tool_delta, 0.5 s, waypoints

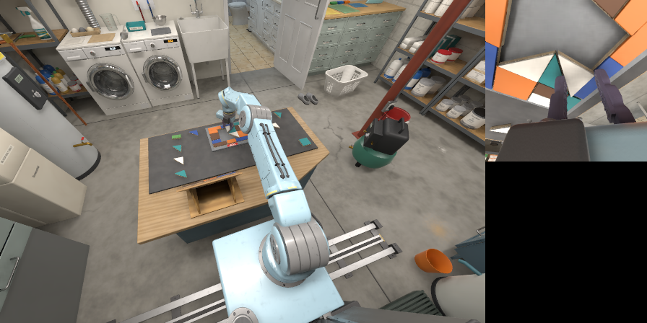R -72 698 780, 0 100 0, -89 0 45, 34. Base. Camera 744, 0 80 60, 100 0 0

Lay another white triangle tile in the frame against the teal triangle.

R497498505500500500494 B500500500
